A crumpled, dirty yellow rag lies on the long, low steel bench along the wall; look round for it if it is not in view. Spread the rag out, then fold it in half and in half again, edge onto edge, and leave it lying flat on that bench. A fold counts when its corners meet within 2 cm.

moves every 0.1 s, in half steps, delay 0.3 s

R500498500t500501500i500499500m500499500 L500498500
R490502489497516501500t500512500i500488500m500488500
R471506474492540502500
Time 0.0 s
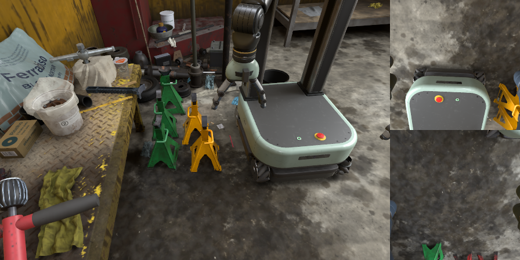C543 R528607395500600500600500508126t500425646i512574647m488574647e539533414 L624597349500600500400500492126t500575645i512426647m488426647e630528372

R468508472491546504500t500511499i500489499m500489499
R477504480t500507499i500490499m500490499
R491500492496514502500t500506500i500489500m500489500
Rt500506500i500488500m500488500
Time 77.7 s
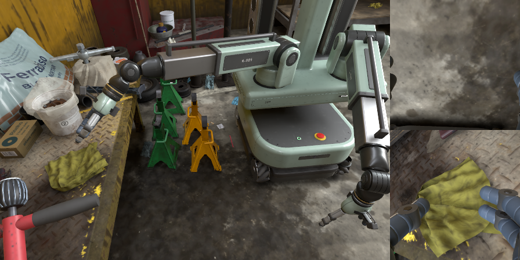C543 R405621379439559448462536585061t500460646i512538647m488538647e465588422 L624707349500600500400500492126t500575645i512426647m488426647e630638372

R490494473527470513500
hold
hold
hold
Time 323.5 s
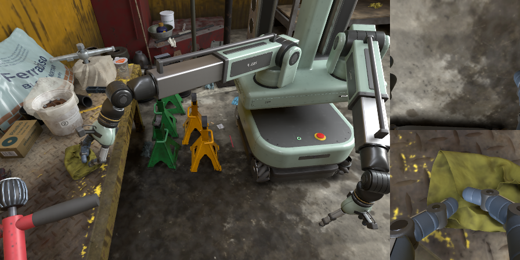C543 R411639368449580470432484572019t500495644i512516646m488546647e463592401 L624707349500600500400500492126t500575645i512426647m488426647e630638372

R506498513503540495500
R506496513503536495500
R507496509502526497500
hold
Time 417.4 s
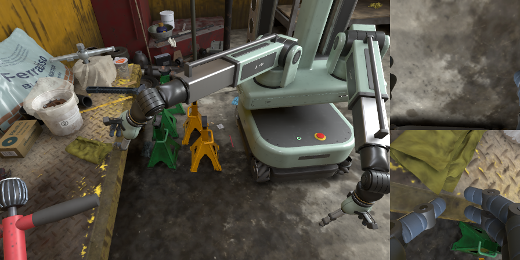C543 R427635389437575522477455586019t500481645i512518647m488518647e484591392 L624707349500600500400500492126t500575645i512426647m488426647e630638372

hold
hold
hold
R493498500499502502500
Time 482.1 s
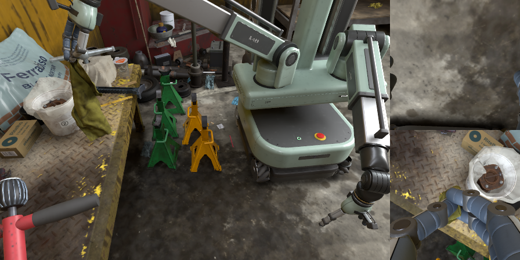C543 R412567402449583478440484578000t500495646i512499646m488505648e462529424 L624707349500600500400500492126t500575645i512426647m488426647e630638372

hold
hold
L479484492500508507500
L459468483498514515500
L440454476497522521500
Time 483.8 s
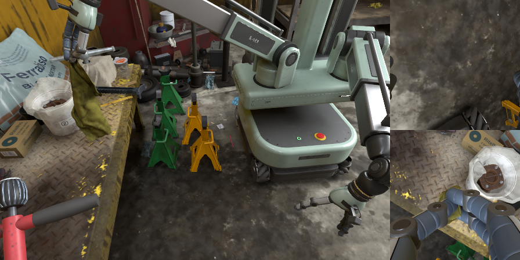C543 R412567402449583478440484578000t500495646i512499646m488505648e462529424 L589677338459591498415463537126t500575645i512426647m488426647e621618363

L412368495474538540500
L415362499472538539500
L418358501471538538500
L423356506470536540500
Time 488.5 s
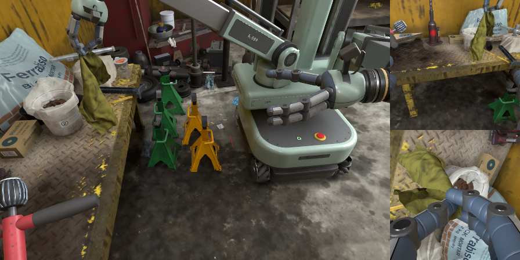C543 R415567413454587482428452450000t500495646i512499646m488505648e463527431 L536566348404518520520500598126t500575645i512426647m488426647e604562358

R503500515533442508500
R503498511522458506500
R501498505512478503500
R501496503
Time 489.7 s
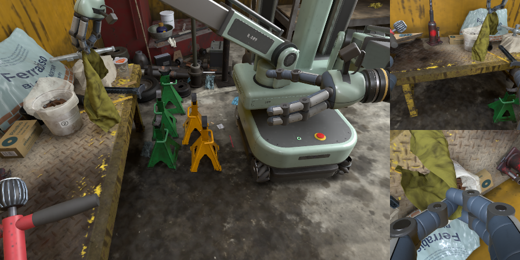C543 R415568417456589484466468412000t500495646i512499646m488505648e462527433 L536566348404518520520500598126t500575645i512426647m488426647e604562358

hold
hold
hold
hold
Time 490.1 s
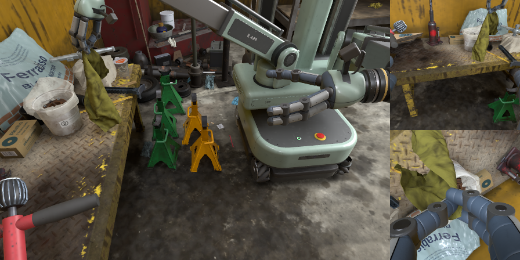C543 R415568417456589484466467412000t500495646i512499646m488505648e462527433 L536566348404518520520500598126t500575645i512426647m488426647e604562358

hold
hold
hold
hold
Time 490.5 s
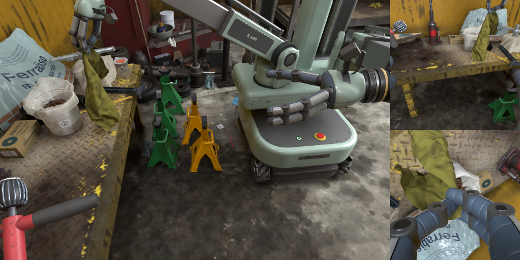C543 R415568417456589484466467412000t500495646i512499646m488505648e462527433 L536566348404518520520500598126t500575645i512426647m488426647e604562358

hold
hold
hold
hold
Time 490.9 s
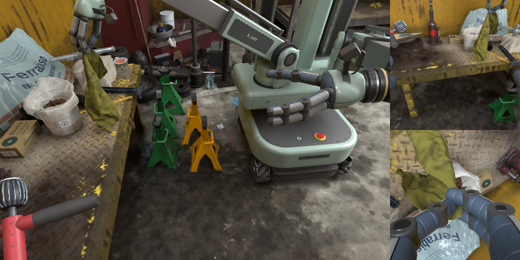C543 R415568417456589484466467412000t500495646i512499646m488505648e462527433 L536566348404518520520500598126t500575645i512426647m488426647e604562358

hold
hold
hold
hold
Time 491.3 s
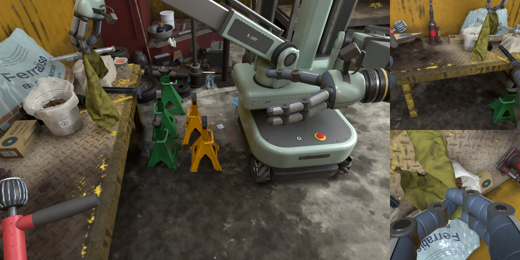C543 R415568417456589484466467412000t500495646i512499646m488505648e462527433 L536566348404518520520500598126t500575645i512426647m488426647e604562358

hold
hold
hold
hold
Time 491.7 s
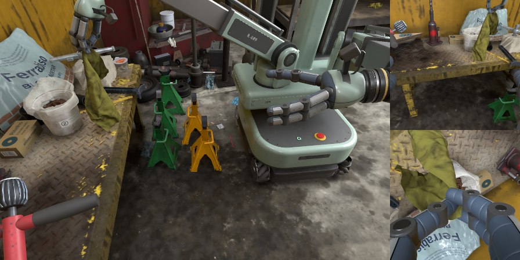C543 R415568417456589484466467412000t500495646i512499646m488505648e462527433 L536566348404518520520500598126t500575645i512426647m488426647e604562358

hold
hold
hold
hold
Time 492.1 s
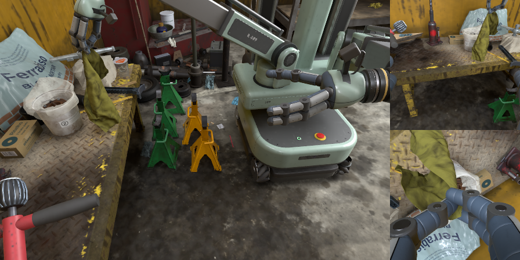C543 R415568417456589484466467412000t500495646i512499646m488505648e462527433 L536566348404518520520500598126t500575645i512426647m488426647e604562358

hold
hold
hold
hold
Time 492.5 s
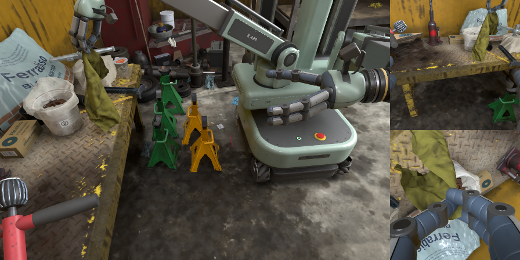C543 R415568417456589484466467412000t500495646i512499646m488505648e462527433 L536566348404518520520500598126t500575645i512426647m488426647e604562358

hold
hold
hold
hold
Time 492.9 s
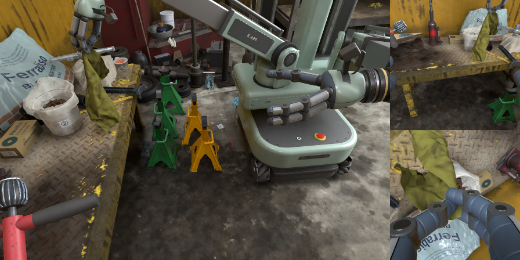C543 R415568417456589484466467412000t500495646i512499646m488505648e462527433 L536566348404518520520500598126t500575645i512426647m488426647e604562358

hold
hold
hold
hold
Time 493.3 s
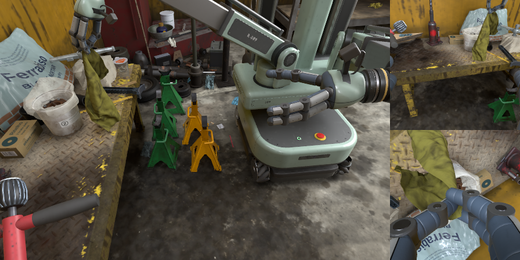C543 R415568417456589484466467412000t500495646i512499646m488505648e462527433 L536566348404518520520500598126t500575645i512426647m488426647e604562358

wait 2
R503512488
R502528476
R504544461497498501500
R504554449496498500500
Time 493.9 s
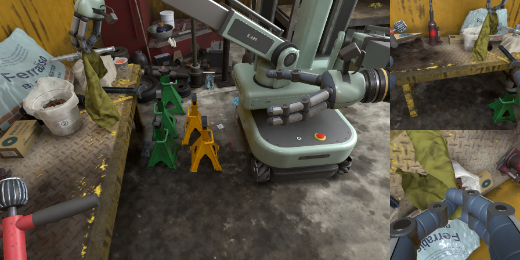C543 R415568417456589484466467412000t500495646i512499646m488505648e462527433 L536566348404518520520500598126t500575645i512426647m488426647e604562358

R505558440
R504560438497500498500
R505558436495498497500
R505558436
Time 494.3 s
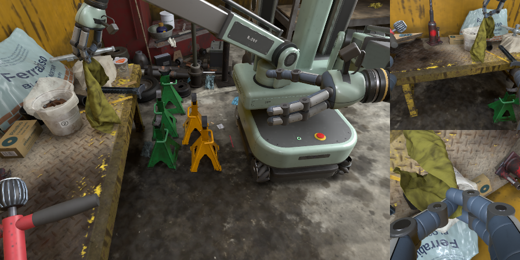C543 R415574411456588483466467412000t500495646i512499646m488505648e462533430 L536566348404518520520500598126t500575645i512426647m488426647e604562358

R506556434494498499500
R506556434
R508556435497500498500
R508556435497498498500
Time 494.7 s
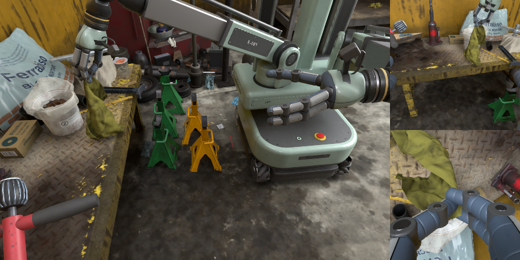C543 R416585401458589481467465413000t500495646i512499646m488505648e462541422 L536566348404518520520500598126t500575645i512426647m488426647e604562358

R506558434495498497500
R506556434
R506556434495500497500
R509556433
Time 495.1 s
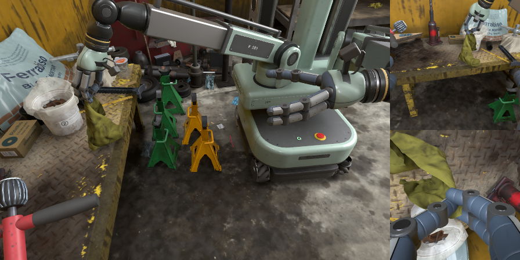C543 R416595390459589479467463413000t500495646i512499646m488505648e462550414 L536566348404518520520500598126t500575645i512426647m488426647e605562358

R509556433496498500500
R509556433496498500500
R509556433497498498500
R511556434495498497500
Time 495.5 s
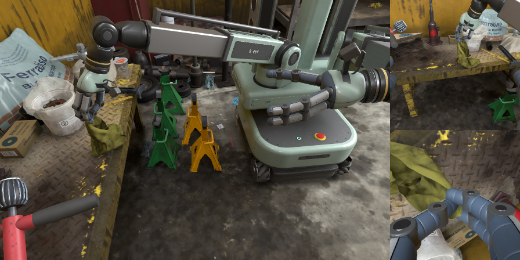C543 R417605379460589476466462414000t500495646i512499646m488505648e462558405 L536566348404518520520500598126t500575645i512426647m488426647e605562358

R511554434
R511554434497500498500
R511552430496500500500
R511552430493498500500
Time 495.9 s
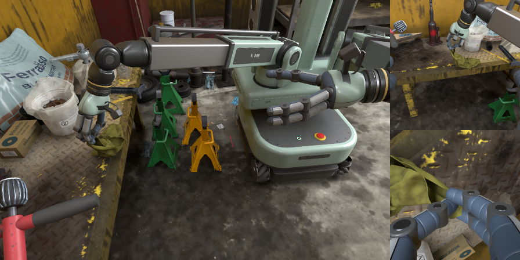C543 R419615367461588474467460414000t500495646i512499646m488505648e462567397 L536566348404518520520500598126t500575645i512426647m488426647e604562358

R514548429492498502500
R513546431491498504500
R511540437491500504500
R509534445
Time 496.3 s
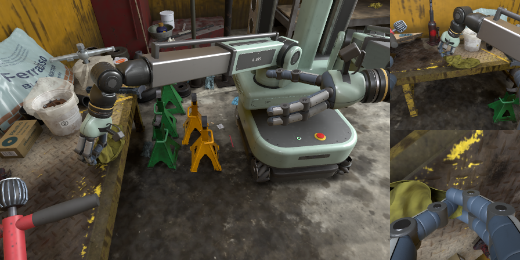C543 R420624356462588471467458415000t500495646i512499646m488505648e463575388 L536566348404518520520500598126t500575645i512426647m488426647e604562358

R507526456494500503500
R508518463
R506512478496498502500
hold
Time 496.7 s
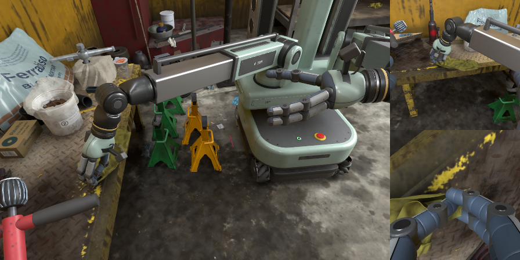C543 R422632345461586467468454417000t500495646i512499646m488505648e465582381 L536566348404518520520500598126t500575645i512426647m488426647e604562358

hold
hold
hold
hold
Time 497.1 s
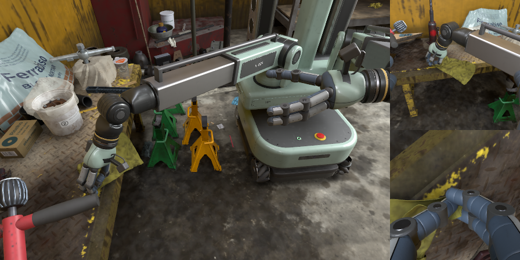C543 R423635340460585465469452418000t500495646i512499646m488505648e466586378 L536566348404518520520500598126t500575645i512426647m488426647e604562358

hold
hold
hold
hold
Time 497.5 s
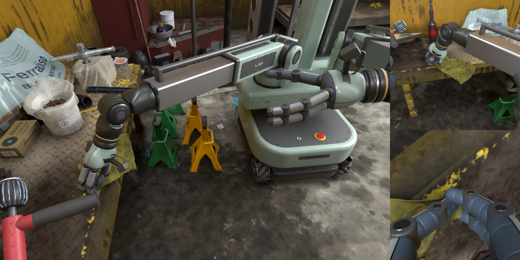C543 R423635340460585465469452418000t500495646i512499646m488505648e466586378 L536566348404518520520500598126t500575645i512426647m488426647e605562358

hold
hold
hold
hold
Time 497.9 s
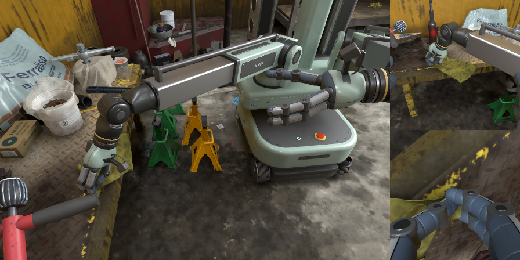C543 R423635340460585465469452418000t500495646i512499646m488505648e466586378 L536566348404518520520500598126t500575645i512426647m488426647e604562358

hold
R495482509502498501500
R487466518502498504500
R477448528503496506500
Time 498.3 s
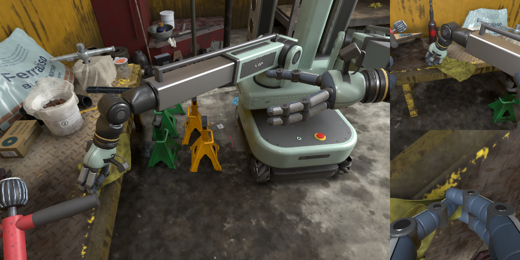C543 R423635340460585465469452418000t500495646i512499646m488505648e466586378 L536566348404518520520500598126t500575645i512426647m488426647e604562358

R470438536504494509500
R468432539504494509500
R466428543506492510500
R467428545505492512500
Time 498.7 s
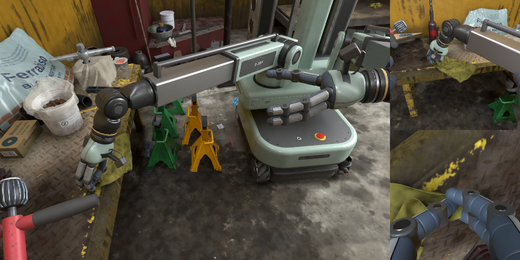C543 R421631342459584465471452417000t500495646i512499646m488505648e465582380 L536566348404518520520500598126t500575645i512426647m488426647e604562358

R465428544505490515500
R467430545506488517500
R465430544508486518500
R465430544509486519500
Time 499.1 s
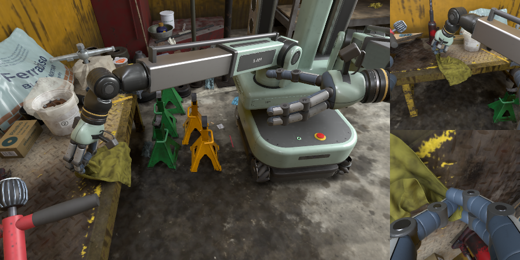C543 R415619349456583466477453415000t500495646i512499646m488505648e462573385 L536566348404518520520500598126t500575645i512426647m488426647e604562358

R465428544509486519500
R466430547509486519500
R466430547509486519500
R466432550508486521500
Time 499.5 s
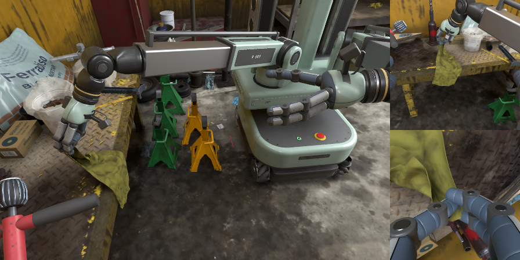C543 R409608357450580465489455412000t500495646i512499646m488505648e459566392 L536566348404518520520500598126t500575645i512426647m488426647e604562358

R467432548510484522500
R468432551513484521500
R468434551516484523500
R470432552516482523500
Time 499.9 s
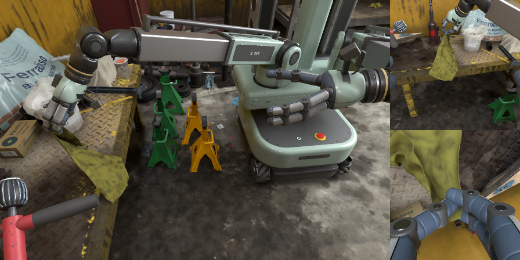C543 R403597365444576465501459409000t500495646i512499646m488505648e457558398 L536566348404518520520500598126t500575645i512426647m488426647e604562358

R470432555518482524500
R471432553516482523500
R476430549515484525500
R481436540513486521500
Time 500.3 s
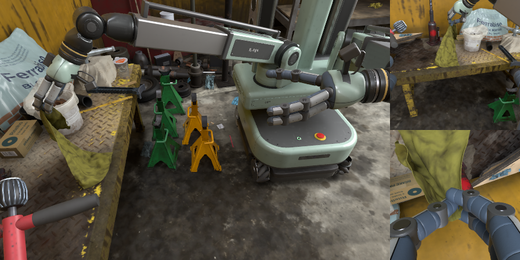C543 R397586373438571466515467407000t500495646i512499646m488505648e455551406 L536566348404518520520500598126t500575645i512426647m488426647e604562358

R488442532511490520500
R490450524509492517500
R493460519506494513500
R497472512
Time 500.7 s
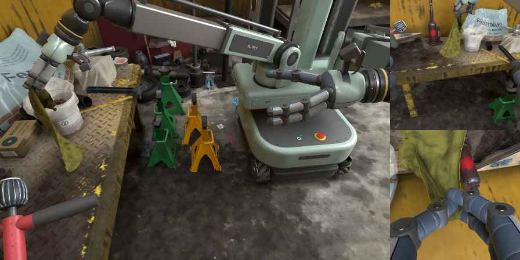C543 R392575381433565465528479406000t500495646i512499646m488505648e454545413 L536566348404518520520500598126t500575645i512426647m488426647e604562358

hold
R502492501
hold
hold
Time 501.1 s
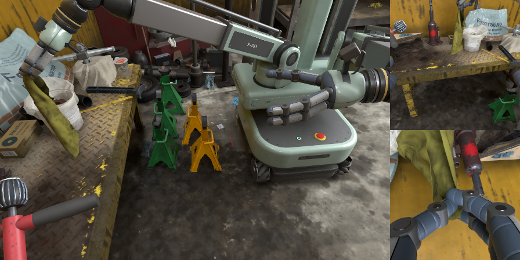C543 R391568385429561465533485407000t500495646i512499646m488505648e455541416 L536566348404518520520500598126t500575645i512426647m488426647e604562358

hold
hold
hold
hold
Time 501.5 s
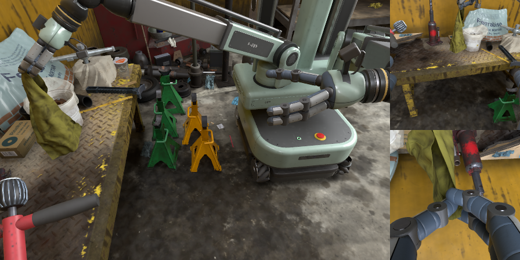C543 R391568385429561465533485407000t500495646i512499646m488505648e455541416 L536566348404518520520500598126t500575645i512426647m488426647e604562358

hold
hold
hold
R504508493501500498500
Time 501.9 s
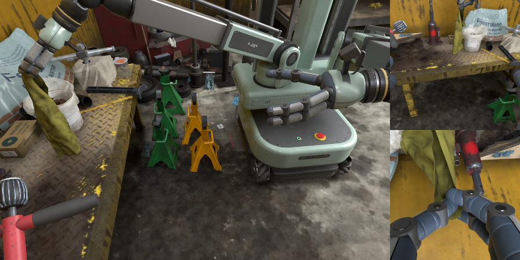C543 R391568385429561465533485407000t500495646i512499646m488505648e455541416 L536566348404518520520500598126t500575645i512426647m488426647e604562358

R509522484501500494500
R513540473503498490500
R518552464503496488500
R523558458504494489500
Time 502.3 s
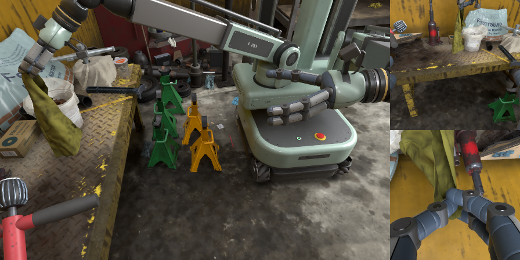C543 R391568385429561465533485407000t500495646i512499646m488505648e455541416 L536566348404518520520500598126t500575645i512426647m488426647e604562358

R526560455506492490500
R527558453506492490500
R528558452505490491500
R528558452507490492500
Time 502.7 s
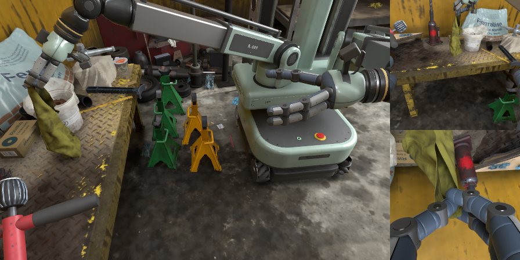C543 R393576380433566465534485407000t500495646i512499646m488505648e455545411 L536566348404518520520500598126t500575645i512426647m488426647e604562358

R531556451507490492500
R531556451509488493500
R531556451507488495500
R531556451507486495500
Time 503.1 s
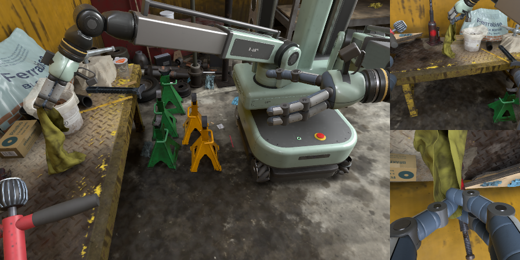C543 R398587372439571464538486408000t500495646i512499646m488505648e456552405 L536566348404518520520500598126t500575645i512426647m488426647e604562358

R531556451509486496500
R529554450509486496500
R532554449508486498500
R531556451508484498500
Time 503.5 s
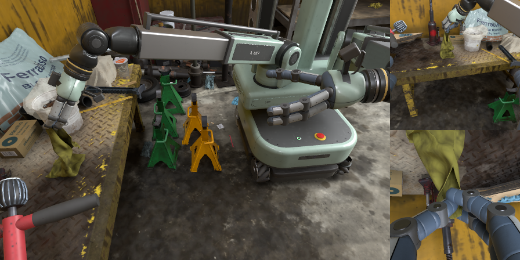C543 R403597363444574464543489411000t500495646i512499646m488505648e458559398 L536566348404518520520500598126t500575645i512426647m488426647e604562358

R532556449507484500500
R531556451507484500500
R533556452506484501500
R533556452506484501500
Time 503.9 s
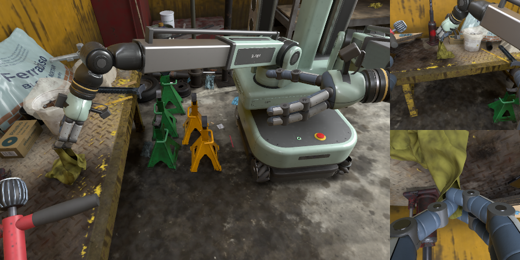C543 R408607355448577463551493414000t500495646i512499646m488505648e460566391 L536566348404518520520500598126t500575645i512426647m488426647e604562358

R533556452506484501500
R534554450506486501500
R535554448504486500500
R536552450502488501500
